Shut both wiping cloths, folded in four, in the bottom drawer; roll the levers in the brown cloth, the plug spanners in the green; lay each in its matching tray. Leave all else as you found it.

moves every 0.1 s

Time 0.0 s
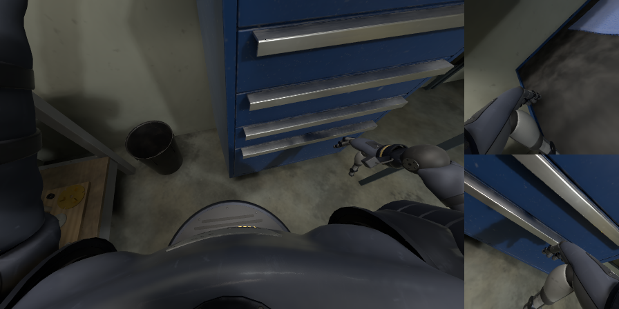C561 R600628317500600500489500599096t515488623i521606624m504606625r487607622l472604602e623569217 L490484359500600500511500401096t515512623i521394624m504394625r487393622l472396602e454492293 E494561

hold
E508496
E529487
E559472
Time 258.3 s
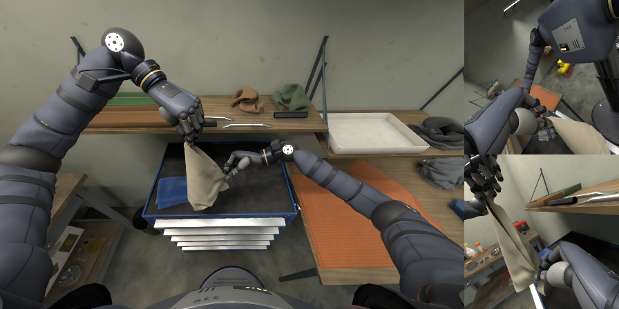C548 R490611326435551444431492572000t515542626i516554626m504546625r488547622l472549610e597598284 L467565323517598492414519548000t517458625i523446626m504455625r488453622l472451609e386562300 E500549

R510497499506502497500e514490496 L499504502499490499500
R510496498507502497500 L499504502499491499500
R510496498507502497500 L500504502500491499500
R510496498506503497500 L500504502500491499500
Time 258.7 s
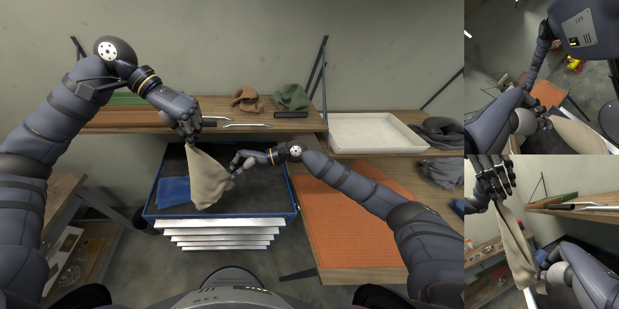C548 R494610326436558450433488573000t515542626i516554626m504546625r488547622l472549610e603594281 L467567324519598493409520536000t517458625i523446626m504455625r488453622l472451609e383563297 E500549

R511495498506503497500 L500504502500490499500
R510495498506502497500 L500504502499490499500e489498490
R510496498507502498500 L499504501499490498500e489499489
R510496498507502498500 L499504501500491498500
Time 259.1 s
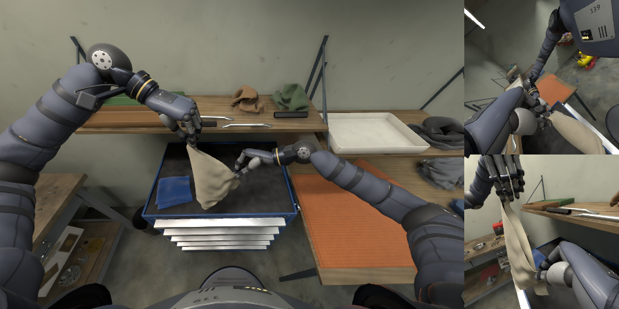C548 R499608326437566460435483574000t515542626i516554626m504546625r488547622l472549610e608590278 L467568325522597496405523521000t517458625i523446626m504455625r488453622l472451609e378563293 E500549

R509496498506503497500 L500505502500491499500
R509496499506503497500 L501505502500490499500
R510496500506502496500 L500505502499490499500
R509495500506502496500 L500504502499491499500
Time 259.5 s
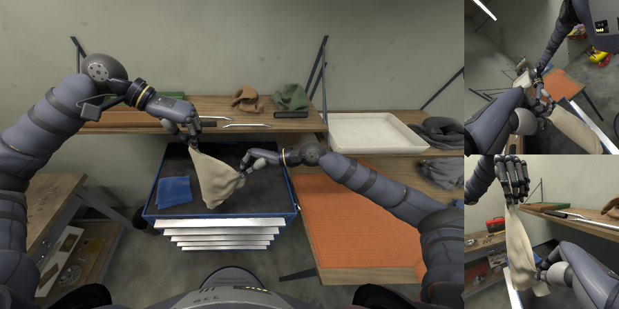C548 R503607325439573469437479575000t515542626i516554626m504546625r488547622l472549610e612587276 L467571326524597498403524507000t517458625i523446626m504455625r488453622l472451609e375564289 E500549

R509494500506502495500 L500504502500490499500
R508494499505502495500 L500505502501490499500
R509494499505502495500 L500505502501491499500
R509494500505502495500 L501506501500491499500
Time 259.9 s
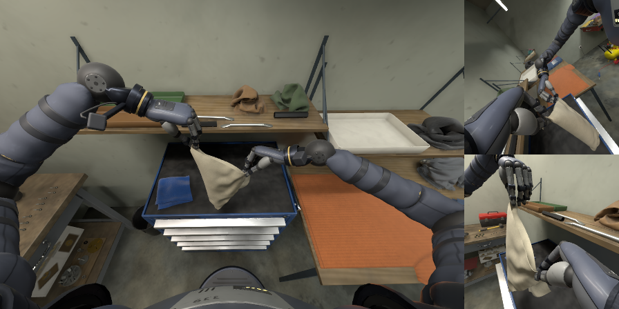C548 R507605326443579477438478575000t515542626i516554626m504546625r488547622l472549610e615583274 L467573327525597502404525493000t517458625i523446626m504455625r488453622l472451609e373564285 E500549

R509494501506502495500 L502506501500490500500
R509494501506502495500 L502506502500490500500
R509494501505501495500 L502505502501490499500
R509494501505501495500 L501505502501491499500
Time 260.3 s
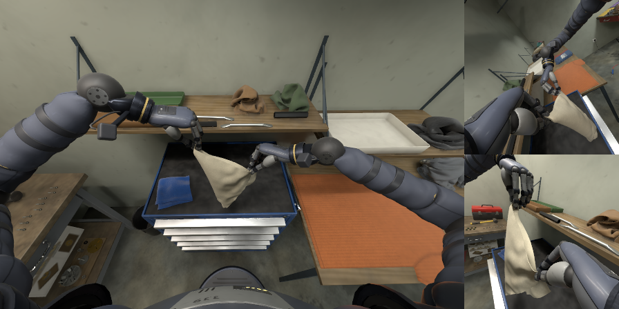C548 R511603326448584484439476575000t515542626i516554626m504546625r488547622l472549610e618579273 L468575328525597506405526481000t517458625i523446626m504455625r488453622l472451609e371564283 E500549

R508493501505502495500 L501506502500491500500
R509493501505502495500 L502506502500490500500
R509493502505502495500 L503506502500490499500
R508493502505502495500 L503506501500490499500
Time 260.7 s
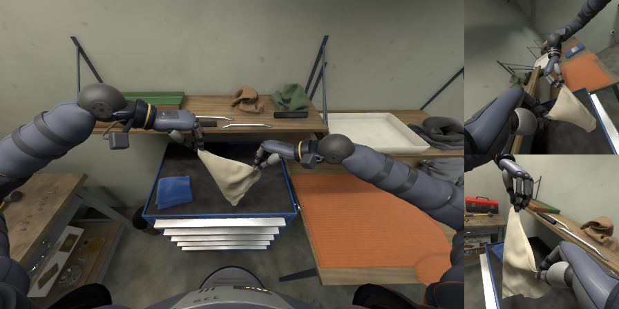C548 R515600327455589493439475575000t515542626i516554626m504546625r488547622l472549610e620576271 L469578329525596510410527466000t517458625i523446626m504455625r488453622l472451609e369564281 E500549

R508494502506502495500 L503506502501490499500
R508494502506502495500 L503507502501491500500
R508493503505502494500 L503507502500491500500
R508493503505502494500 L503507503500490500500
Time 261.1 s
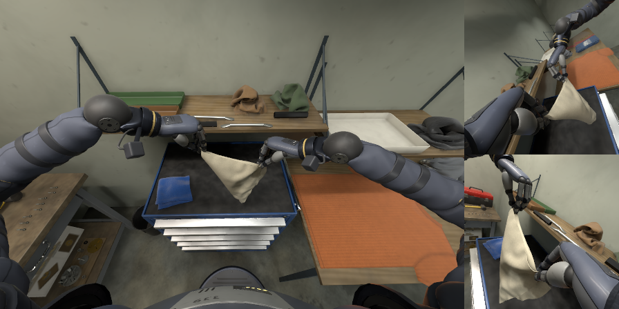C548 R519597329463593502439474575000t515542626i516554626m504546625r488547622l472549610e621574271 L470581330524596514416528453000t517458625i523446626m504455625r488453622l472451609e369565280 E500549

R508493503505502495500 L503507503501490499500
R508493502505501495500 L503507503501490499500
R508493502506501495500 L503507502500491500500e502500503
R508493503506502495500 L504507501500491500500
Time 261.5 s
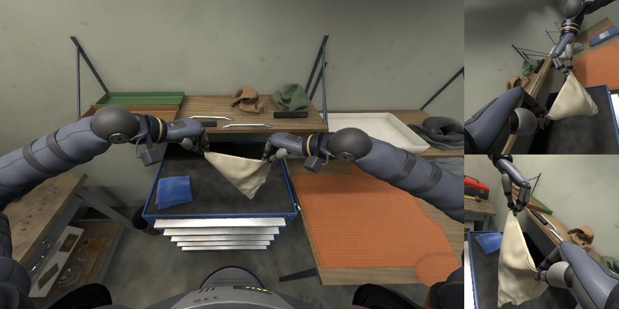C548 R522594330470595510438472574000t515542626i516554626m504546625r488547622l472549610e622572270 L472584331522596518424529442000t517458625i523446626m504455625r488453622l472451609e370566281 E500549

R509492503505502495500 L504507502501490500500
R509492503505502495500 L503507502501490500500
R508493503505502495500 L502507502500491500500
R507493503504502496500 L502507502500492500500
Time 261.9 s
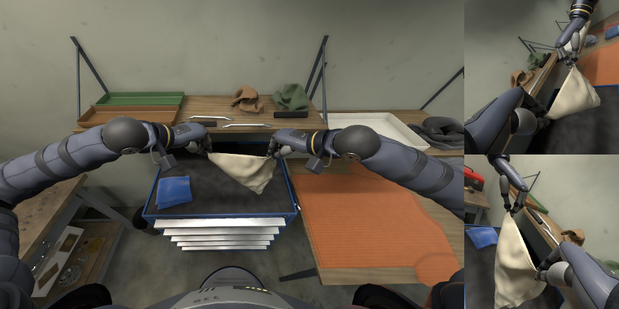C548 R526591332477596518439471573000t515542626i517555626m504546625r488547622l472549610e622570270 L473587332520596521433529432000t516458625i523446626m504455625r488453622l472451609e372568283 E500549

R506495502503501496500 L502506502500494500500
R505497502503501497500 L501504502500495500500
R504498501
hold
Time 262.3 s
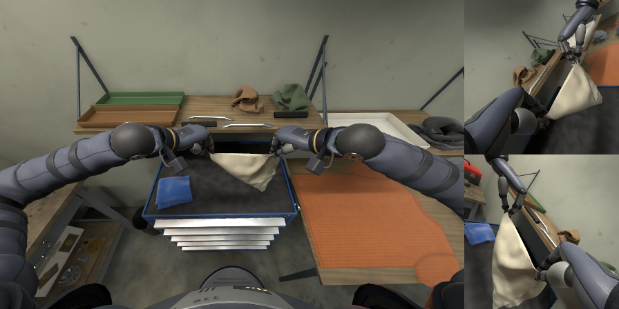C548 R528589333481596522439470573000t515542626i517555626m504546625r488547622l472549610e623569269 L474589333520595523438530427000t516458625i524446626m504455625r488453622l472451609e374571285 E500549

hold
hold
hold
hold
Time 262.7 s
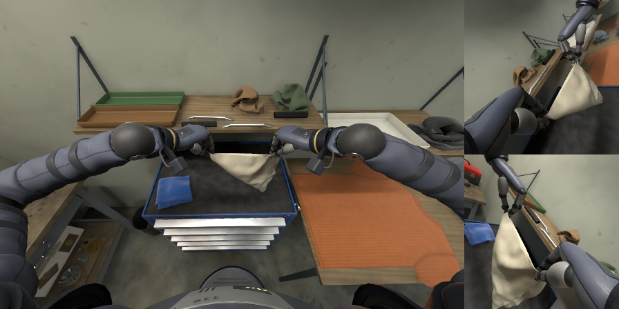C548 R528589333481596522439470573000t515542626i517555626m504546625r488547622l472549610e623569270 L475589333520595523438530427000t516458625i524446626m504455625r488453622l472451609e374571285 E500549

hold
hold
R501500500
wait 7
R502500500t502522492i503484495m500496498
R503500500t502518493i504486495
R504500500t501515495i503487496m500497499
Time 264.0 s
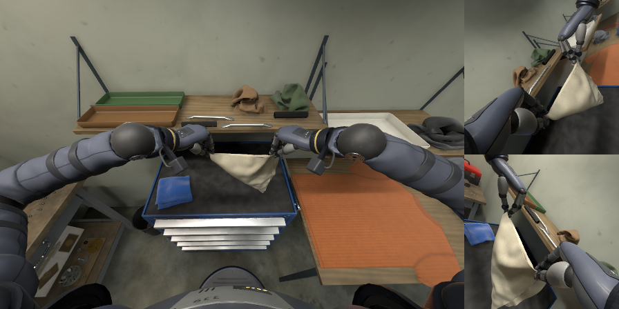C548 R528589333481596523439470573000t517543626i522555627m504546625r488547622l472549610e623569269 L474589333520595523438530427000t516458625i524446626m504455625r488453622l472451609e374571285 E500549

R505500501t499513496i500488496m501498499
R506500501t499512496i498489496
R506500500t498511497
R506500500t498510497i498489497m500498499
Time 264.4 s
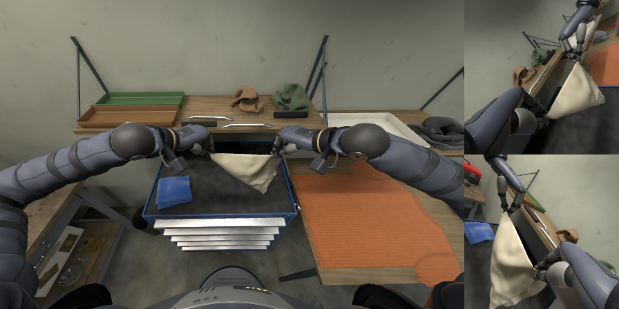C548 R530589333481595523439470573000t517542626i523555627m504547626r488547622l472549610e624568268 L475589333520595523438530427000t516458625i524446626m504455625r488453622l472451609e374571285 E500549

R506500500
R506500500t498509497
R505500500i498487496
Rt498508497
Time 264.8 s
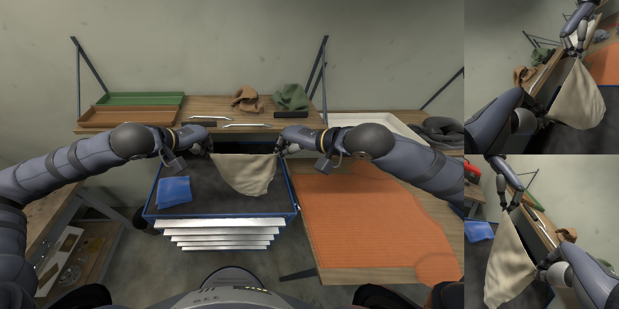C548 R532589333481596523439471573000t517543626i522555627m504547626r488547622l472549610e625567266 L474589333519595523438530427000t516458625i523446626m504455625r488453622l472451609e374570284 E500549

Ri499490497
hold
Rt498508497m500499499 L500500500
hold
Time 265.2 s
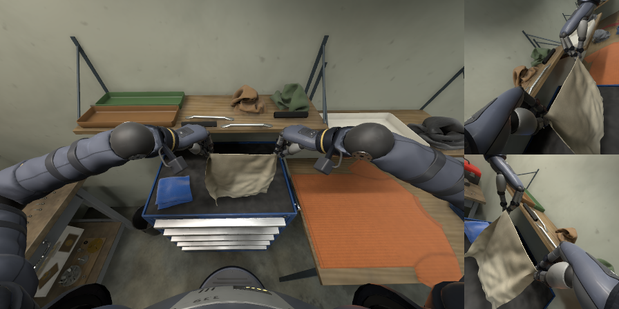C548 R532589333481596522439471573000t517542626i522554627m504546625r488547622l472549610e625567266 L474589333519596523438530427000t516458625i523446626m504455625r488453622l472451609e374570284 E500549

hold
hold
hold
hold
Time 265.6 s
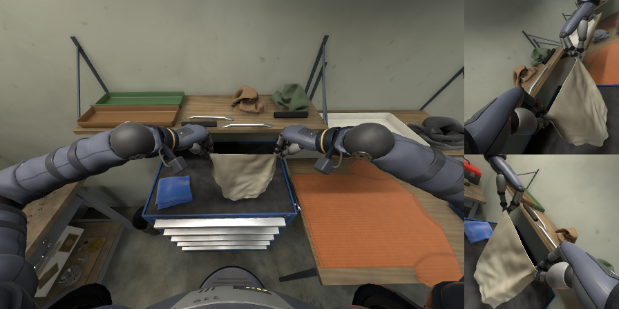C548 R532589333481596522439471573000t517542625i522554627m504546625r488547622l472549610e625567266 L474589333519596523438530427000t516458625i523446626m504455625r488453622l472451609e374570285 E500549

hold
hold
hold
hold
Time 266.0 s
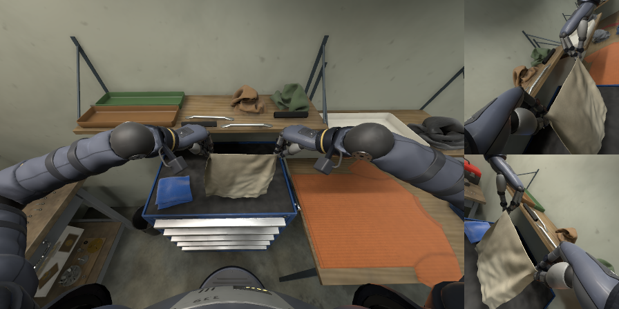C548 R532589333481596522439471573000t517542625i522554627m504546625r488547622l472549610e625567266 L474589333519596523438530427000t516458625i523446626m504455625r488453622l472451609e374570285 E500549

hold
hold
hold
hold
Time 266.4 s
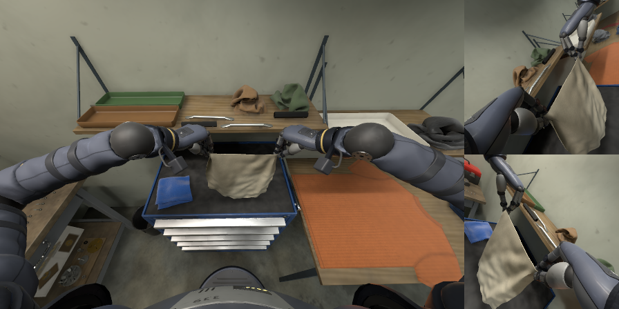C548 R532589333481596522439471573000t517542625i522554627m504546625r488547622l472549610e625567266 L474589333519596523438530427000t516458625i523446626m504455625r488453622l472451609e374570285 E500549

hold
hold
hold
hold
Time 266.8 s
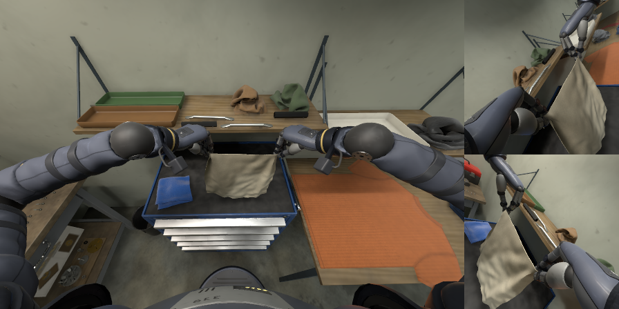C548 R532589333481596522439471573000t517542625i522554627m504546625r488547622l472549610e625567266 L474589333519596523438530427000t516458625i523446626m504455625r488453622l472451609e374570285 E500549

hold
hold
hold
hold
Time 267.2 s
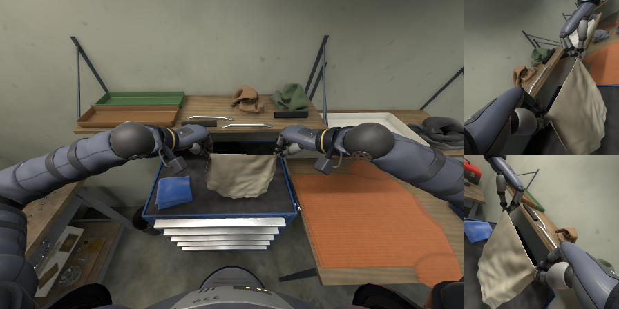C548 R532589333481596522439471573000t517542625i522554627m504546625r488547622l472549610e625567266 L474589333519596523438530427000t516458625i523446626m504455625r488453622l472451609e374570285 E500549

hold
hold
hold
hold
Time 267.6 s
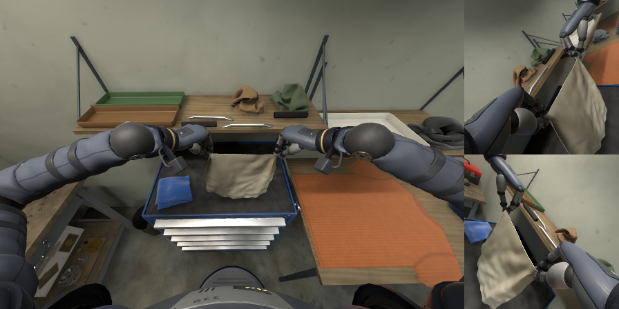C548 R532589333481596522439471573000t517542625i522554627m504546625r488547622l472549610e625567266 L474589333519596523438530427000t516458625i523446626m504455625r488453622l472451609e374570285 E500549

hold
hold
hold
hold
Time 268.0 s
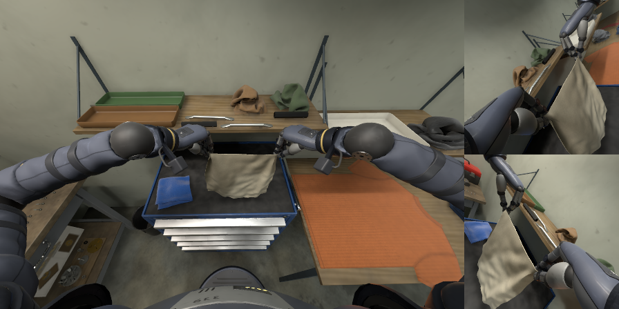C548 R532589333481596522439471573000t517542625i522554627m504546625r488547622l472549610e625567266 L474589333519596523438530427000t516458625i523446626m504455625r488453622l472451609e374570285 E500549

hold
hold
hold
hold
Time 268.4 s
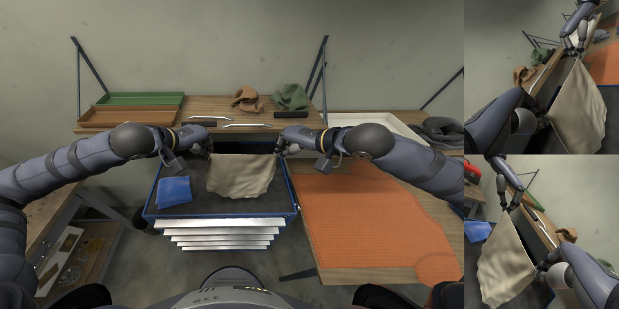C548 R532589333481596522439471573000t517542625i522554627m504546625r488547622l472549610e625567266 L474589333519596523438530427000t516458625i523446626m504455625r488453622l472451609e374570285 E500549

hold
hold
hold
hold
hold
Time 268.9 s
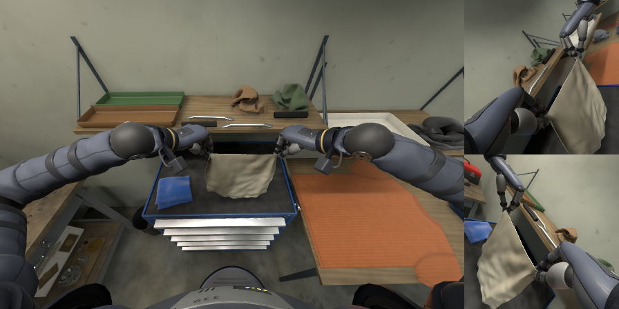C548 R532589333481596522439471573000t517542625i522554627m504546625r488547622l472549610e625567266 L474589333519596523438530427000t516458625i523446626m504455625r488453622l472451609e374570285 E500549

hold
hold
R500504500t499514496i498489496m501498499 L500504500501499500500
R500509501501502500500t500521493i498486495m501496498 L501509500501498499500
R500514501502503501500t500526490i497483493m501494497 L501514501501497499500
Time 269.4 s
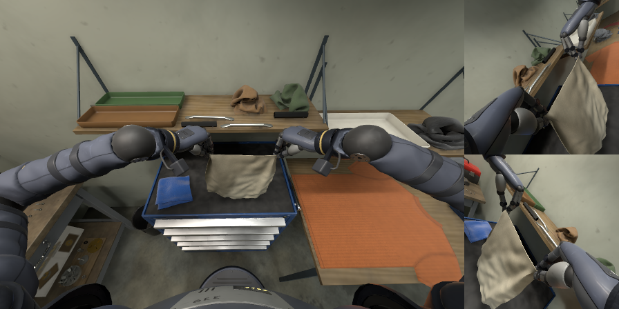C548 R532591333481596523440470574000t517543626i522554627m504547625r488547622l472549610e625567265 L474591333519595524439530427000t516458625i523446626m504455625r488453622l472451609e374572284 E500549

R500517502502503502500e500504495 L500517502502496499500
R501520504502504502500e500506495 L500520503502496498500
R501522506502505502500e499510496 L500522504502495498500
R500522508503505502500e497512498 L499523506502495498500
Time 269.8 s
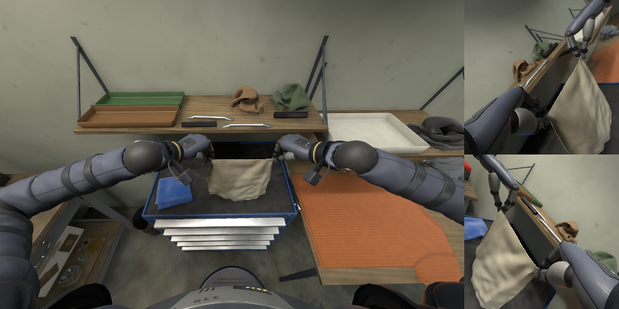C548 R532599335480594527445466576000t516545625i516555627m505546626r488547622l472549610e625571263 L474599335520594527445534424000t516458625i523446626m504455625r488453622l472451609e374577282 E500549

R499521509503505501500 L499521508503495498500
R499520511502505501500 L499520510503495499500
R500519513502505501500 L500519513503495499500
R500518515503505501500 L501518515502495499500
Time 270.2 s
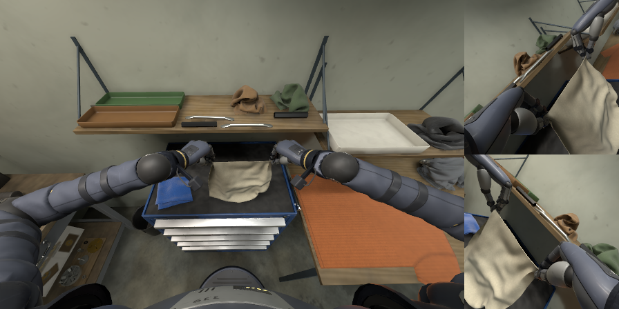C548 R532608340481593532451463579000t517545625i516555627m505546626r488547622l472549610e623577264 L474608339520593532451538421000t516458625i523446626m504455625r488453622l472451609e376584280 E500549

R500517515503505502500 L501517516502495499500
R500516515503505502500 L501517517503495498500
R501516516502505501500 L500516517503496498500
R500516516502504501500t501524490 L499515516502496499500
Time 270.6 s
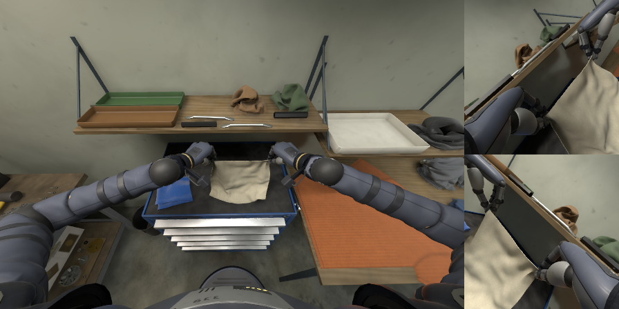C548 R532615347481591537458459581000t517545625i516555627m505546625r488547622l472549610e619584265 L474615347520591537458542420000t516458625i523446626m504455625r488453622l472451609e379590279 E500549

R500517516502504501500 L498516516502495499500
R500516516502504501500 L499517516502496499500
R500515516502504501500i503481493 L500517516502496499500
R500515516502504500500 L500516516502496500500e509509502
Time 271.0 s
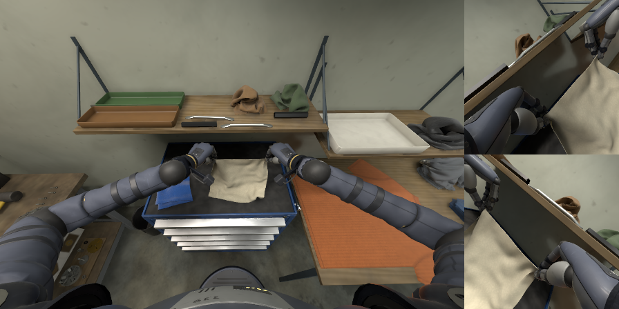C548 R532622354482590540463456582000t517545625i516555627m505546625r488547622l472549610e615591266 L474622354518590540463544418000t516458625i523446626m504455625r488453622l472451609e383595279 E500549

R500516515501504500500 L500516515501496500500e509507503
R500516516501504501500 L500516516501496500500
R500517517502504501500 L500517516501496499500
R500517517502504500500 L500516516502496499500
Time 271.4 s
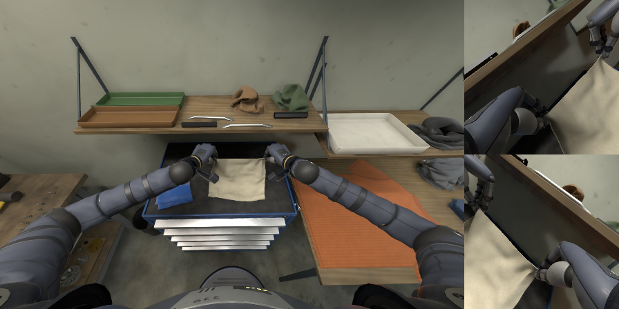C548 R532630361484589543469454583000t517544625i516555626m505545625r488547622l472549610e610597268 L474630361516589542468545417000t516457625i523446626m504455625r488453622l472451609e388599280 E500549

R500515517501503500500 L500515516502497500500
R500514516501503500500 L501514515501497500500
R499512514501503500500 L500513513501497499500
R499510511501503500500 L500510510501497499500
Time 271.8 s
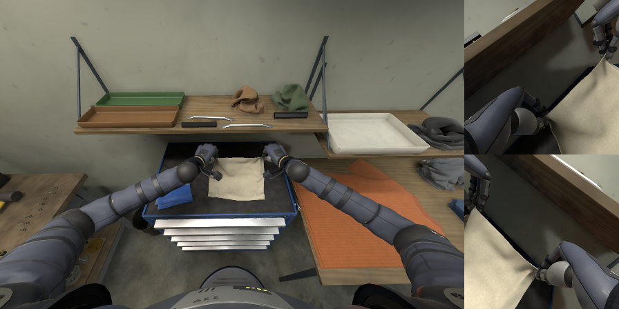C548 R532636367485588544472453584000t517544625i516555626m505545625r488547622l472549610e604602270 L474635367515588544472547416000t516457625i523446626m504455625r488453622l473451609e392603280 E500549

R500507508501502500500 L500507508501498500500
R500504503
hold
L500499500
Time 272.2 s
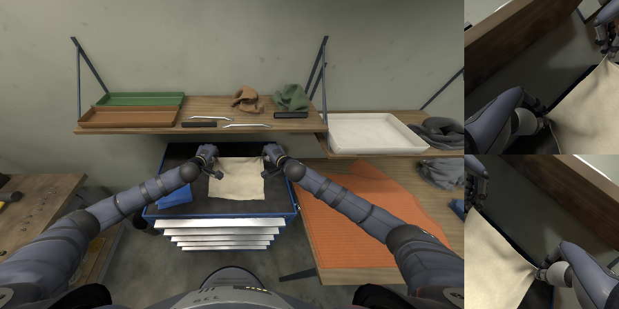C548 R532638370486588545474453584000t517544625i516555626m505545625r488547622l472549610e602603271 L474638370514588546474548416000t516457625i523446626m504455625r488453622l472451609e394604281 E500549

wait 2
L500500500
R500499498 L500499498
R500497494 L499497494
R499495490e505498496 L499496490
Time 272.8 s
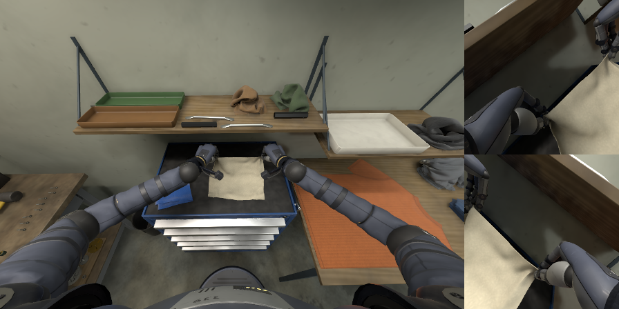C548 R532638369486588545474453584000t517544625i516555626m505545625r488547622l472549610e602603270 L474637369514588546474548416000t516457625i523446626m504455625r488453622l472451609e394604280 E500549

R498495486500501501500e506499494 L498496487
R498496482 L498496484
R497496479 L498498482500499500500e492500491
R497499478501500500500 L498501481501499500500e493501489
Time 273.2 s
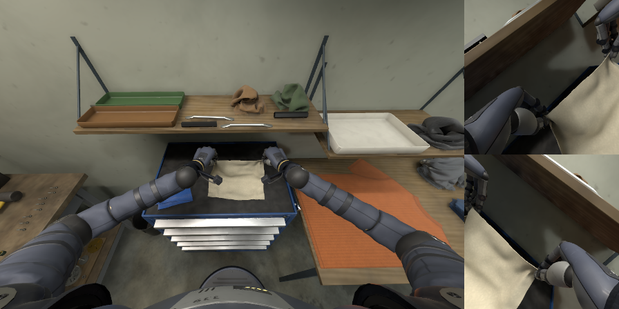C548 R531635362486588546475452584000t518544625i516555626m505545625r488547622l472549610e605603266 L473636363514588546474548416000t516457625i523446626m504455625r488453622l472451609e391604277 E500549

R498503478502500500500 L498506480
R498508479 L499510481501500499500
R498512481501500501500 L499512483502500499500
R499514482502500501500 L499514484
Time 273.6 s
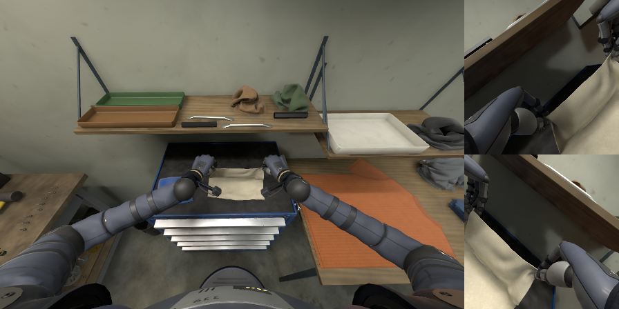C548 R530639353486587547475450583000t518544625i516555626m505545625r488547622l472549610e606606259 L472639355515587548475550417000t516457625i523446626m504455625r488453622l472451609e389607271 E500549

R500515483 L500515485501500500500
R500515483501500500500 L500515485502500500500
R500515483502500501500 L499515485502500499500
R500515483 L499515485
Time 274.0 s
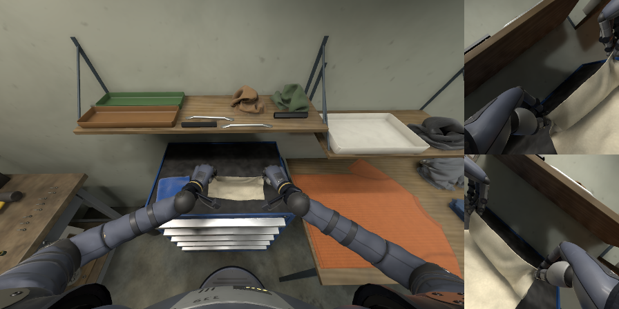C548 R530645346485585550476448582000t518544625i516555626m505545625r488547622l472549610e605610250 L472646348515585550475552418000t516458625i523446626m504455625r488453622l472451609e389611263 E500549

R499516483501500500500 L499515486501500499500
R499516484502500500500e497506482 L500515487e500505488
R500517484 L499516487502500500500e500505488
R500518485501500501500 L500517487
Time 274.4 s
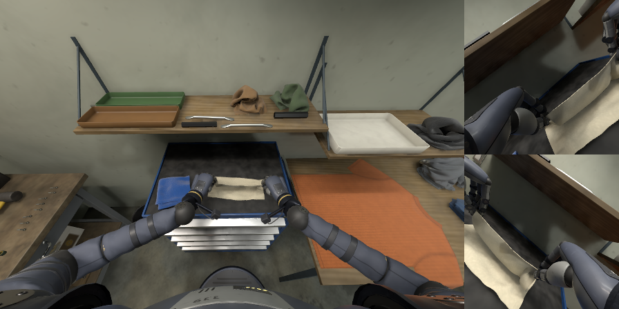C548 R530652339484584552476446581000t518544625i516554626m505545625r488547622l472549610e604612242 L472652342516584552475554419000t516458625i523446626m504455625r488453622l472451609e389613258 E500549

R499518485502500501500 L500518487501500500500
R499518486 L500516488501500499500
R499516487501500500500 L500515489502500499500
R500513490501500500500 L500513492
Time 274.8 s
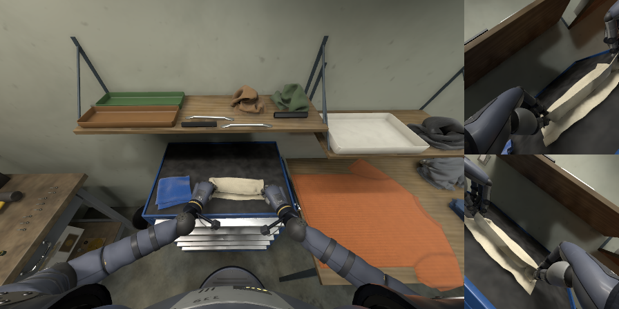C548 R529658333484583553476444580000t518544625i516554626m505545625r488547622l472549610e600616233 L472659338516583553476555420000t516458625i523446626m504455625r488453622l472451609e390616252 E500549

R500511492 L500511494
R501507496 L500507497
hold
hold
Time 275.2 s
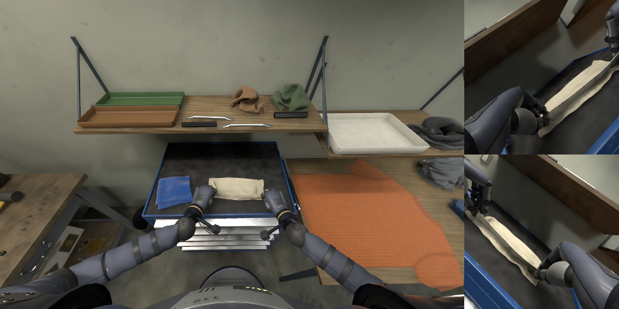C548 R530662331484583554476444579000t518544625i516554626m505545625r488547622l472549610e598617229 L472663336517583554476556421000t516458625i523446626m504455625r488453622l472451609e391617249 E500549

R499500500 L500500500
hold
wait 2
Lm501504497
Rt499518492i503485494m500500498r499503500l500503500 Lt501482493i497511496m500500499r499496500l499497500
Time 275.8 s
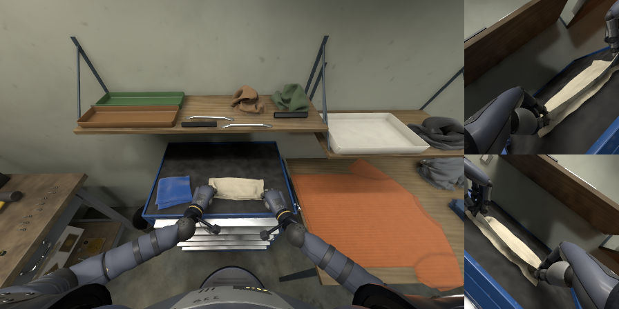C548 R529662331484583554476444579000t518544625i516554626m505545625r488547622l472549610e598617229 L472663336516583554476556421000t516457625i523446626m504455625r488453622l472451609e391617249 E500549

Rt498499498i504497498m499511501r499511501l498511501 Lt500499498i498499499m500489501r499487501l498488501
Rt497483499i504512499m499522501r499523502l499517501 Lt499515500i499486500m500479501r499483500l499482501
Rt497481500i502515500m500522501r500516500l500517500 Lt499520500i499485499m500482501r500481501l500482500
Rt497480499i502516499m500515499r501508499 Lt499519500i499487499m500486499r501490499l501489499
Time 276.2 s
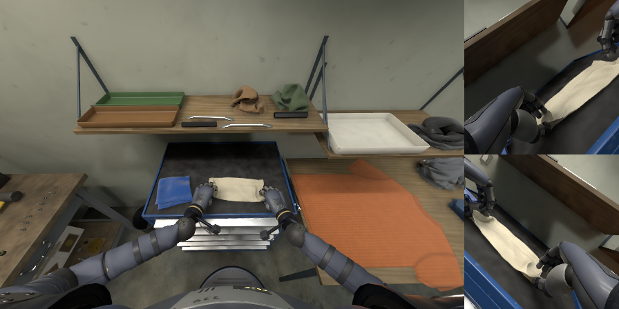C548 R529662331484583554476444579023t516529625i521566626m504567626r487567623l471567610e598617230 L472663336516583554476556421022t515472625i522433626m504436626r487434622l471432610e391617249 E500549

Rt499491500i501507500m500506500r501504498l501506499 Lt500509500i499495499m500492500r501493499l501493499
Rl501504499 Lt500502500m500495500
Rt500501500r500503500 Lr500498500
hold
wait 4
